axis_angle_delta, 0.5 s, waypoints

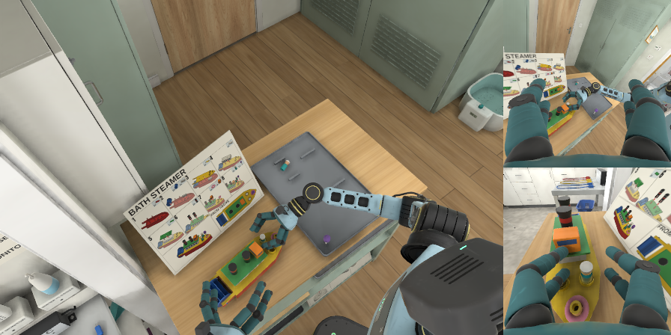R 489 -176 82, 47 79 -40, 86 -52 0, 51, tips 19 -34 131, 19 34 131, -19 35 131, -19 -35 131. L 416 73 423, 25 -95 -18, -87 -30 38, 112, tips 19 66 131, 19 -66 131, -19 -66 131, -19 66 131. Base. Camera 254 215 1241, 28 -45 -85, -89 -45 -6

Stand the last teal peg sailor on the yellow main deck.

right position: 0.1 -0.2 1.7; rotation: 0.98 -0.20 0.00 0.5; gripper: 5.7; thumb: 0.0 -0.2 0.0; index: 0.0 0.3 0.0; middle: 0.0 0.2 0.0; ring: 0.0 -0.2 0.0
left position: 0.0 0.0 0.0
base: 0.0 0.0 0.0
